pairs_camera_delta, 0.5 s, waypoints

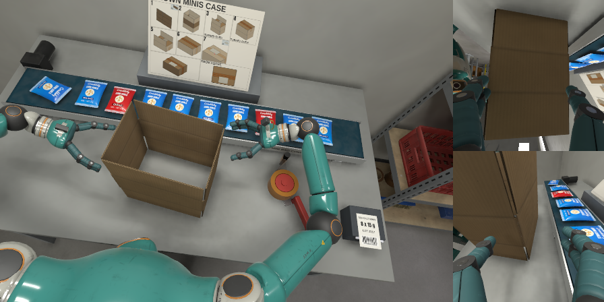R 29 -34 893, -95 15 27, 1 -86 52, 109, tips 0 -64 146, 12 63 148, -12 63 147. L -384 -15 827, 85 33 42, 11 -88 46, 126, tips 0 72 146, 12 -72 147, -12 -71 147. Base. Camera 1745, 11 -46 -88

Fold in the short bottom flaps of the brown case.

R: position x=-1 y=+23 z=-117 rotation rx=-21.7 ry=+19.6 rz=-6.0 grip=+17 thumb thumb_x=+0 thumb_y=-11 thumb_z=-1 index index_x=+0 index_y=+11 index_z=+0 middle middle_x=+0 middle_y=+11 middle_z=+0 | L: position x=+21 y=-76 z=-63 rotation rx=+22.4 ry=-13.6 rz=+15.5 thumb thumb_x=+0 thumb_y=+3 thumb_z=+0 index index_x=+0 index_y=-2 index_z=+0 middle middle_x=+0 middle_y=-2 middle_z=+0 | base forward=+0 left=+0 turn_left=+0.0
